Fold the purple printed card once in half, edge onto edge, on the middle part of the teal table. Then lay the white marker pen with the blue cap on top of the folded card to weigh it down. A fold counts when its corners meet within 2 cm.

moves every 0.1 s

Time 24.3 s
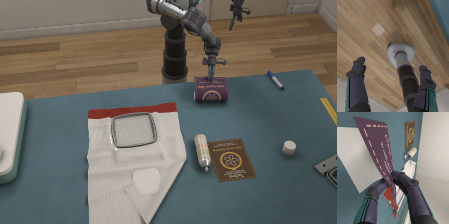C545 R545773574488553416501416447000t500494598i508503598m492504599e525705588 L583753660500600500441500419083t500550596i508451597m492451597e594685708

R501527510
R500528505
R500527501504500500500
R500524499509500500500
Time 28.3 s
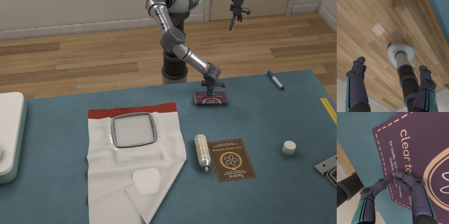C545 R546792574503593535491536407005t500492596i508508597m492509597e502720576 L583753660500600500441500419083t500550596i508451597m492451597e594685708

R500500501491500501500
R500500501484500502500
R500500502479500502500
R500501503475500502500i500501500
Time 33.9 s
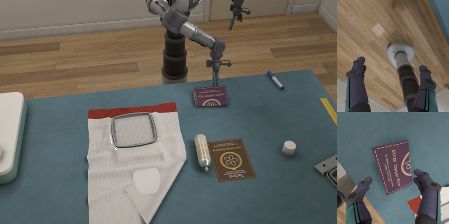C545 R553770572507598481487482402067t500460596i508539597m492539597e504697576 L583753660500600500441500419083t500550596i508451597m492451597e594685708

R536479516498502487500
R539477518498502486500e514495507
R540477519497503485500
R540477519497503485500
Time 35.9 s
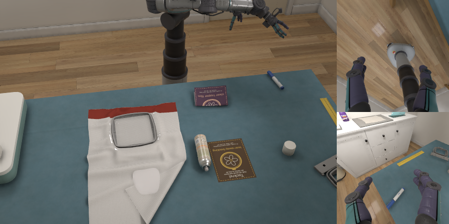C545 R628728605577550460458492409067t500460596i508539597m492539597e541699614 L583753660500600500441500419083t500550596i508451597m492451597e594685708

hold
hold
R499501500 L500501500
R499505500e500506500 L500504500e500505501
R500510500e500512501 L500510500e500511501
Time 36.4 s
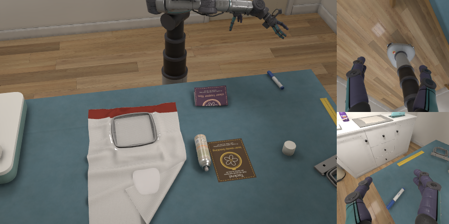C545 R628730605577550460458492409067t500460596i508539597m492539597e541700614 L583754660500600500441500419083t500550596i508451597m492451597e594686708

R500515500e500517501 L500515501e500516501
R500519500e500520500 L500519500e500520500
R499524500e500524500 L499524500e501523499
R499528500e500526500 L499528500e501525498
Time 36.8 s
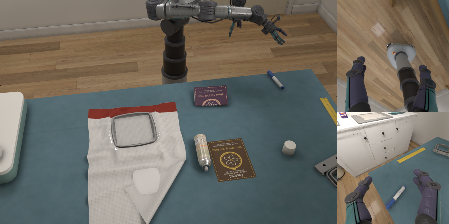C545 R628739605577550460458492409067t500460596i508539597m492539597e541708614 L583764660500600500441500419083t500550596i508451597m492451597e594694708

R500527500e501525501 L500527500e501524499
R500523500e500523501 L500523500e500523500
R499520500e500522500 L500521500e500522501
R499521500e500522500 L500521500e500522501
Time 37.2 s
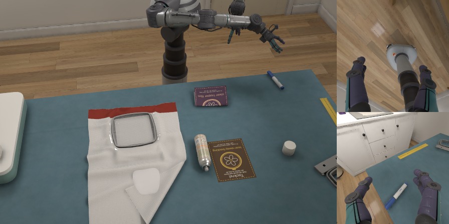C545 R628750605577550460458492409067t500460596i508539597m492539597e541718614 L583774660500600500441500419083t500550596i508451597m492451597e594704708

R500523500e500523501 L500523500e500523500
R500523500e500524501 L500523500e500523500
R500522500e500523500 L499522500e500523500
R499521500e500522500 L499521500e500522500
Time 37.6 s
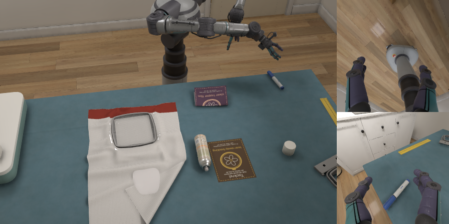C545 R628760604577550460458492409067t500460596i508539597m492539597e541728615 L583784660500600500441500419083t500550596i508451597m492451597e594714708

R499523500e500523500 L500523500e500523500
R500522500e500523500 L500522500e500523500
R500522500e500523501 L500522500e500522500
R500522501e500523501 L500522501e500522500
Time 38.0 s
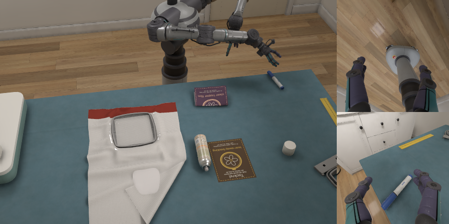C545 R628768604577550460458492409067t500460596i508539597m492539597e541738615 L583792660500600500441500419083t500550596i508451597m492451597e594724708

R499521500e500522500 L500521500e500522500
R499522500e500522500 L499522500e500522500
R500521500e500522501 L499521500e500522500
R500517500e500521501 L500517500e500520502
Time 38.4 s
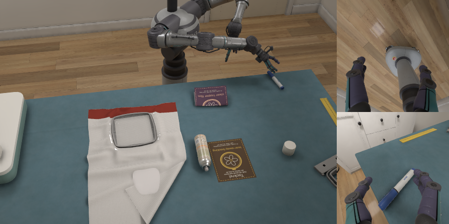C545 R628779605577550460458492409067t500460596i508539597m492539597e541748615 L583803660500600500441500419083t500550596i508451597m492451597e594734708

R500512500e500516500 L500512500e499516502
R499507500e500509500 L500507500e500509501
hold
R500500500
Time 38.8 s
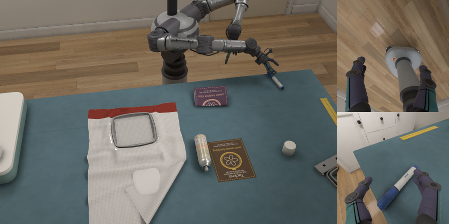C545 R628781605577550460458492409067t500460596i508539597m492539597e541752614 L583805660500600500441500419083t500550596i508451597m492451597e594738709

R500500500
hold
hold
R500508495
R500516490499499500500
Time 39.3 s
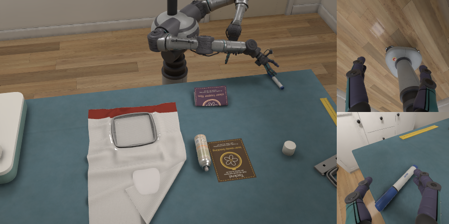C545 R628783603577550460459491409067t500460596i508539597m492539597e541753614 L583805660500600500441500419083t500550596i508451597m492451597e594738708

R500520491
R500521494500499500500
R499520497
R499516499
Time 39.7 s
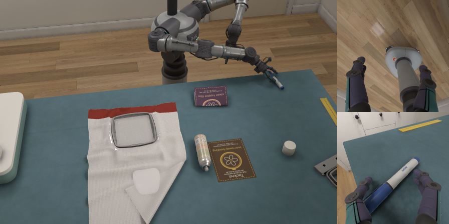C545 R628792601577550461460491409067t500460596i508539597m492539597e541758613 L583805660500600500441500419083t500550596i508451597m492451597e594738708

R500509500
R500504500499500501500t500502500i500499500
Rt500504500i500496500m500496500
R500501500499499501500t500505500
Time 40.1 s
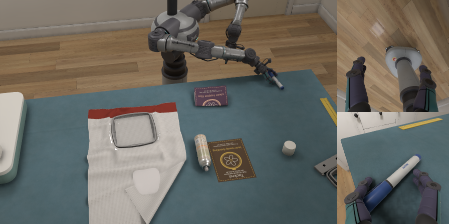C545 R628793601577550461460490409065t500460596i508537597m492537597e541759614 L583805660500600500441500419083t500550596i508451597m492451597e594738708

Ri500496499
Rt500505500i500496499m500497499
R499501499498500501500i500496500m500496500
R499501499498499501500t500506500i500495500m500496499
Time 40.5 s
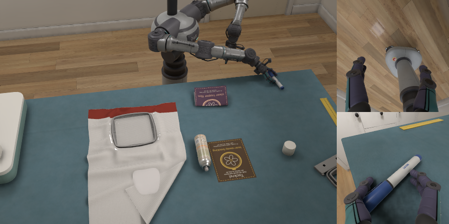C545 R628793601577550461461489409059t500462595i508532597m492533597e541759614 L583805660500600500441500419083t500550596i508451597m492451597e594738708

R499501500498499501500t500509500i500494500m500495500
R500501499498499501500t500507501i500495500m500495500
R500501499497499502500t500509501i500495500m500495500
Rt500511500i500495500m500495500
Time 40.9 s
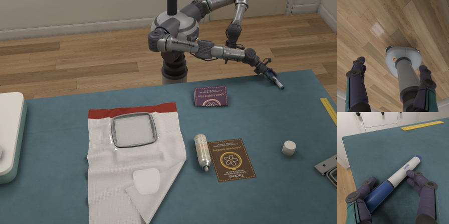C545 R628793601578550461463487408049t500467596i508526597m492527597e541759614 L583805660500600500441500419083t500550596i508451597m492451597e594738708

R499502499498499502500t500511500i500495500m500495500
R499502499497499502500t500511500i500495500m500495500
R499502499497499502500t500505500i500495500m500495500
R500502499497499502500t500506500i500495500m500495500
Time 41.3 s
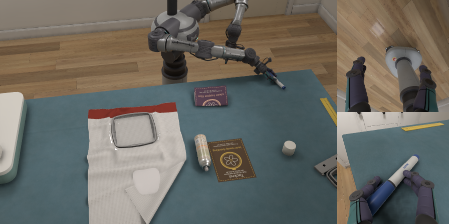C545 R628793601577550461465483408036t500474596i508521597m492522597e541759614 L583805660500600500441500419083t500550596i508451597m492451597e594738708

R500502499496498502500i500495500m500495500
R499502499495498502500t500507500i500495500m500495500
R499502499495497503500t500510500i500501500m500495500
R499503499495497503500t500511500m500495500
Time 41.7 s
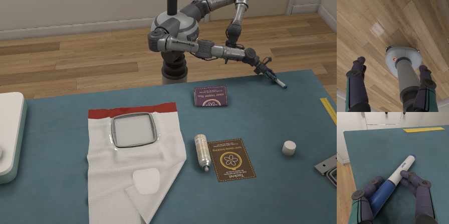C545 R628793601578550462469477408026t500480596i508518597m492517597e541759614 L583805660500600500441500419083t500550596i508451597m492451597e594738708

Rt500506500
R500502498498499502500t500506500m500495500
Rt500506500m500495500
R499502499499500501500m500495500
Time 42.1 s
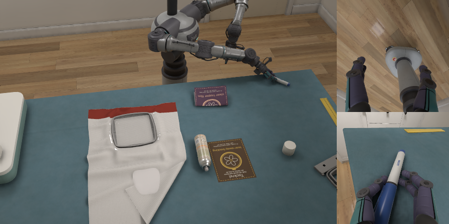C545 R629793601578550462471475408018t500487596i508520597m492512597e541759615 L583805660500600500441500419083t500550596i508451597m492451597e594738708

Rt500502500i500498500m500498500
Rt500505498i500495499m500495498
Rt500508496i500492498m500491496
Rt500510495i500492498m500490496
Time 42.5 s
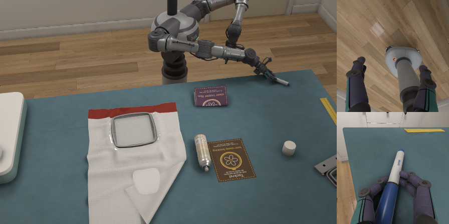C545 R628793601577550461470474408014t500489596i508516596m492512597e541759614 L583805660500600500441500419083t500550596i508451597m492451597e594738708

Rt500510496i500493498m500489496
Ri500495499
R500500500
R500499500t500508497m500490496
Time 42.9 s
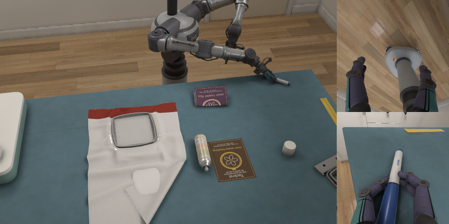C545 R628793601577550461471474408011t500490595i508513595m492512597e541759614 L583805660500600500441500419083t500550596i508451597m492451597e594738708

R499497500m500488496
R498494500t500505499i500499500m500490497
R498495500t500505498
hold
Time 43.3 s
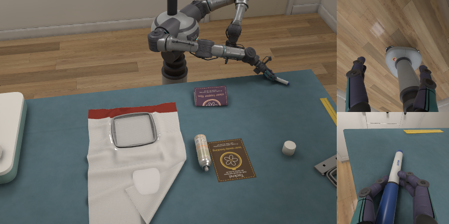C545 R628792601577550461470474408012t500489596i508513596m492511597e541757613 L583805660500600500441500419083t500550596i508451597m492451597e594738708

Rm500491497
hold
hold
R500496501e500497500 L500496500e500497500
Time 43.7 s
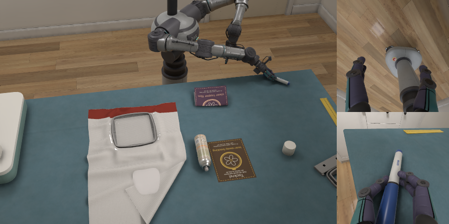C545 R628792601577550461470474408012t500489595i508513596m492512597e541757613 L583805660500600500441500419083t500550596i508451597m492451597e594738708

R500490501e500491500 L500490500e500491500
R499484500e500484500 L500484500e500484500
R499478500e500479499 L499479500e500479501
R500473500e500476499 L499474500e499476502
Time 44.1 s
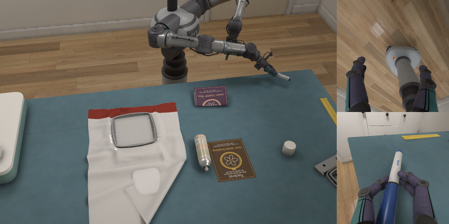C545 R628785601577550461470474408012t500489595i508513596m492512597e541751613 L583799660500600500441500419083t500550596i508451597m492451597e594732709

R500475500e500478500 L500475500e499478501
R500480500e500481500 L500480500e500481500
R500481500e500481500 L500481500e500481500
R500482500e500481500 L500481500e500481500
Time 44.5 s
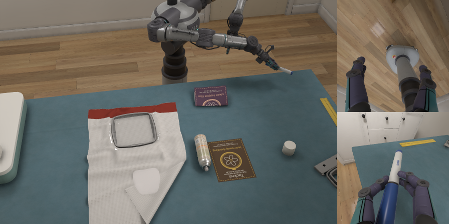C545 R628775601577550461470474408012t500489595i508513596m492512597e541742613 L583788660500600500441500419083t500550596i508451597m492451597e594723709

R500481500e500481500 L499481500e500481500
R500481500e500481500 L499481500e500481500
R499480500e500480500 L500481500e500481500
R499481500e500481500 L500482501e500482500
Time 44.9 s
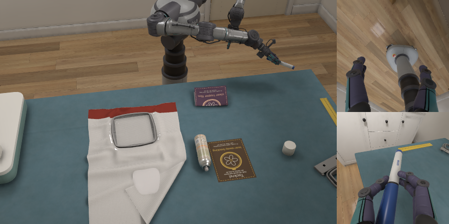C545 R628766601577550461470474408012t500489595i508513596m492512597e541734613 L583780660500600500441500419083t500550596i508451597m492451597e594715709

R500482500e500482500 L500482500e500482500
R500481500e500482500 L500481500e500481500
R500481500e500482500 L500481500e500481500
R500481500e500482500 L499481500e500481500
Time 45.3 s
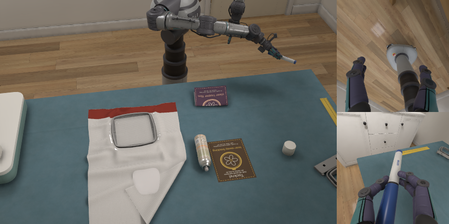C545 R628759601577550461470474408012t500489595i508513596m492512597e541726613 L583772660500600500441500419083t500550596i508451597m492451597e593707709

R500483500e500482500 L499483500e501482500
R499487500e500484501 L500487500e502484498
L500493500
Rt500505499i500498499m500490496 L500498500
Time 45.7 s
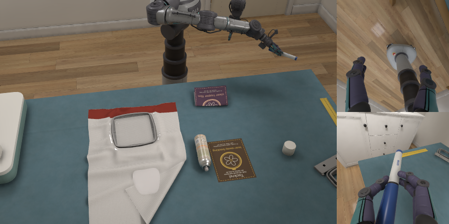C545 R628755601577550461470474408012t500489596i508513596m492512597e541720613 L583768660500600500441500419083t500550596i508451597m492451597e594700708

R500499500
hold
hold
R492501497
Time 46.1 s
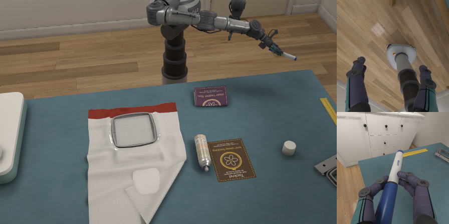C545 R628754601577550461470474408012t500489596i508512595m492511597e541720613 L583768660500600500441500419083t500550596i508451597m492451597e594701708

R483503493500499500500
R472506488500497500500
R464508484500496500500
R457509482500496500500
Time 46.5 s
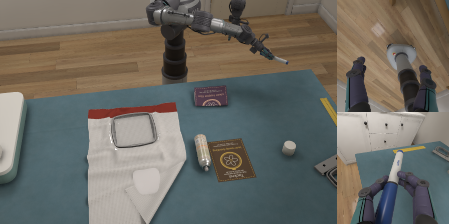C545 R615757595579550464474474407012t500489596i508512595m492511597e534713600 L583768660500600500441500419083t500550596i508451597m492451597e594701708

R454510481500496500500i500500501m500491496
R453510481500496500500
R453510482500496500500
R452511481500496500500e458505468
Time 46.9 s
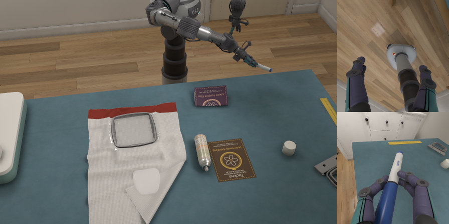C545 R595762587581550469479474406012t500489596i508512596m492511597e519710584 L583768660500600500441500419083t500550596i508451597m492451597e594701709

R453510481500495500500e454508471
R453510480500495500500
R453511480500496501500
R453511480500496501500
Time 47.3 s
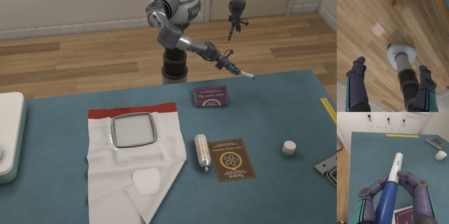C545 R574766579583550474486474404012t500489596i508512596m492511597e499713574 L583768660500600500441500419083t500550596i508451597m492451597e594700708

R453510480500496500500
R453510480500496500500
R453511480500496500500i500499499
R454512480500496500500
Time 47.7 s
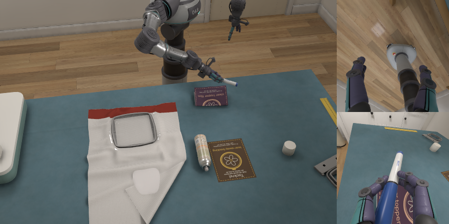C545 R554771571584550479492474404012t500489596i508512596m492511597e475718572 L583768660500600500441500419083t500550596i508451597m492451597e594700708

R457513481500496500500
R468519485500497500500
R479527490
R489531495
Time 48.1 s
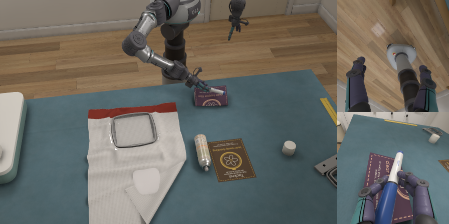C545 R542780566585550482495474403012t500488596i508512595m492511597e461724576 L583768660500600500441500419083t500550596i508451597m492451597e594700708

R496530498
R500524500
R501518501
R500513501
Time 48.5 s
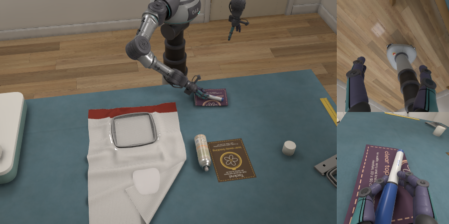C545 R541789565585550482495474403012t500488596i508512595m492511597e465729575 L583768660500600500441500419083t500550596i508451597m492451597e594700708

R500511500t500505498m500494498
R500507500t500502499m500498499
Rt500499500i500501500m500501500
hold
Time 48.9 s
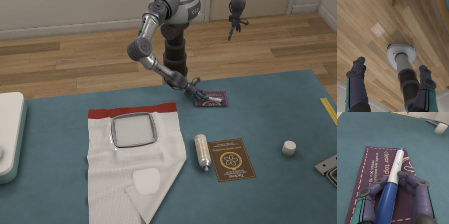C545 R541793565585550482495474404013t500488596i508512595m492512597e467731575 L583768660500600500441500419083t500550596i508451597m492451597e594700708

Rt500499500i500501500
Rt500499500i500502500m500501500
Rt500497500i500504501m500503500
Rt500497500
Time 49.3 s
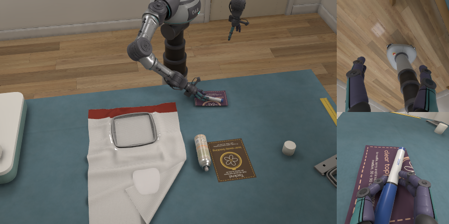C545 R541793565585550482495474404018t500485596i508515596m492514597e467731575 L583768660500600500441500419083t500550596i508451597m492451597e594700708

Rt500496500m500503500
hold
Ri500502501
Rt500497500i500504501m500504500
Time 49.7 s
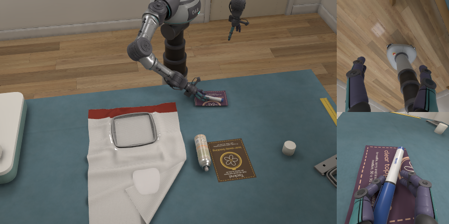C545 R541793565585550482495474404023t500482596i508517596m492516597e467731575 L583768660500600500441500419083t500550596i508451597m492451597e594700708

Rm500503500
Ri500501500
hold
hold
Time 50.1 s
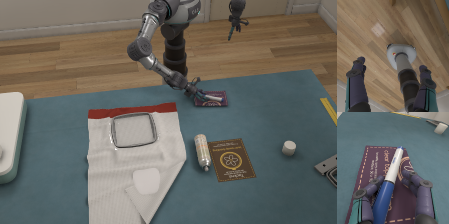C545 R541793565585550482495474404028t500480597i508520597m492519597e467731575 L583768660500600500441500419083t500550596i508451597m492451597e594700708

Rt500499500i500501500m500501500
R500499500t500497500i500503500m500503500
hold
Ri500502500
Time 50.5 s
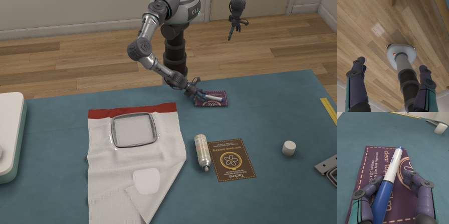C545 R541792565585550482495474403032t500478597i508522597m492521597e467731575 L583768660500600500441500419083t500550596i508451597m492451597e594700708

hold
R500499500t500497500i500503500m500503500
R500498500
hold
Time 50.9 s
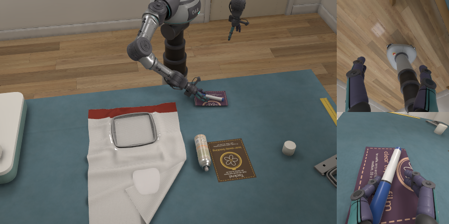C545 R541792565585550482495474403037t500475597i508524597m492523597e467730575 L583768660500600500441500419083t500550596i508451597m492451597e594700708

hold
hold
R498491501
R497481501t500499500i500501500m500502500
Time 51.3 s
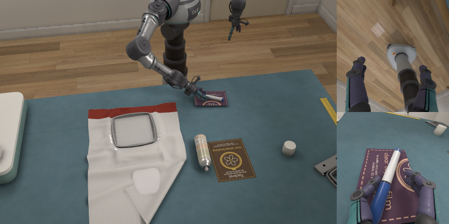C545 R541791566585550482495474403038t500475596i508524597m492524597e466730575 L583768660500600500441500419083t500550596i508451597m492451597e594700708

R497472500t500496500i500504500m500504500
R497467500t500499500i500501500m500502500
R497469501t500496500i500504500m500504500
R498473501t500496500i500504500m500504500
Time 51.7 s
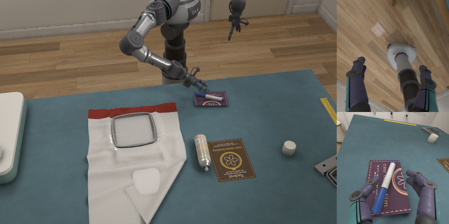C545 R540777566585550482495474403044t500472597i508527597m492528597e458725577 L583768660500600500441500419083t500550596i508451597m492451597e594700708

R498476500
R498477500499500500500
R499479500
R499483501
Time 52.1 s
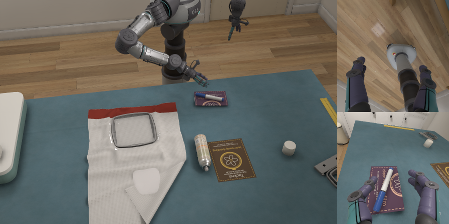C545 R539769566585550482495474404050t500469597i508530597m492530597e453725580 L583768660500600500441500419083t500550596i508451597m492451597e594700708

R500490501500499500500
hold
hold
hold
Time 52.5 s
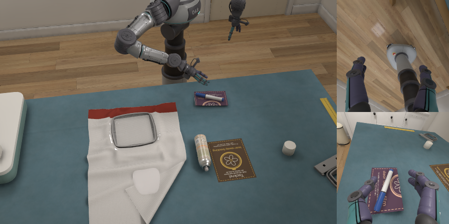C545 R539766566585550483496474404050t500469597i508530597m492530597e451725581 L583768660500600500441500419083t500550596i508451597m492451597e594700708

hold
hold
hold
hold
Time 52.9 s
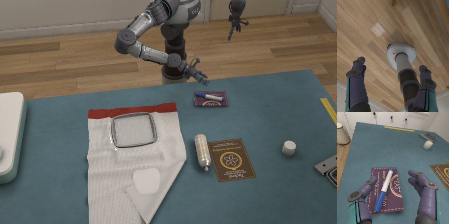C545 R539766566585550483496474404050t500469597i508530597m492530597e451725581 L583768660500600500441500419083t500550596i508451597m492451597e594700708

hold
